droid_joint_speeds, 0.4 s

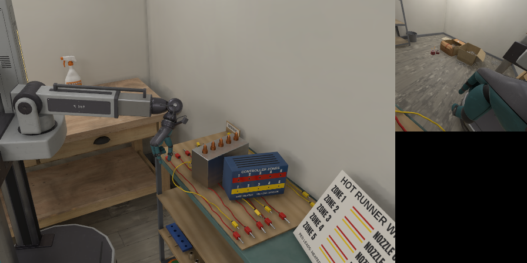R joints 5 86 116 -36 -107 149, 583 -180 977, 17 -30 -94, -88 -47 0, 11, tips 15 27 122, 15 68 123, 6 36 87, -8 31 78, -18 32 71. Torso joints 704. Base. Camera 514 -1584 1884, 13 87 -48, 99 -14 1

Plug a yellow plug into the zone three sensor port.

[0.00, 0.00, 0.002, 0.00, 0.00, 0.00, 0.88, 0.000, 0.000, 0.000, 0.000, 0.000, 0.000, 0.000, 0.000, 0.000, 0.000, 0.000, 0.000, 0.000, 0.000, 0.000, 0.000, 0.070, -0.087, 0.000]
